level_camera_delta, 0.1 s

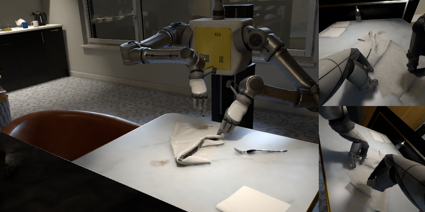R 157 511 1342, 0 100 0, 0 0 -100, 0, tips 18 46 133, 19 56 136, 7 49 66, -11 47 59. L 221 570 1268, -41 87 27, 38 -11 92, 13, tips 15 -30 134, 16 -72 135, 7 -47 80, -11 -43 72. Camera 588, -2 33 94, 100 6 0

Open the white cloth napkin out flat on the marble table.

R501501500499503500500t499492499i499507500m500499505r500498505 L500498500501500500502t500501500i499496500m500500499r500501500
